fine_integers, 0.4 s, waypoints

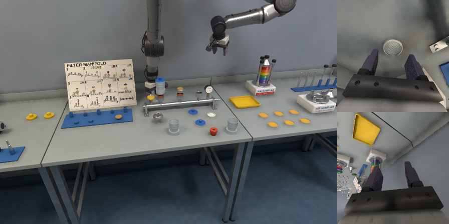R -10 -209 344, 9 -41 -91, 98 21 0, 53. L 298 61 46, 0 0 -100, -10 100 0, 64. Base. Camera -734 921 732, 61 -59 -52, -70 -71 -1
-994,-20922,34422,17466,21589,-3861,5343,29823,6095,4565,1509,-31377,-17,6446,0,0,0

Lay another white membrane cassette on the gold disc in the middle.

-985,-20928,34427,17466,21589,-3860,5343,29781,5959,1522,1371,-31397,7,6446,2,3,0
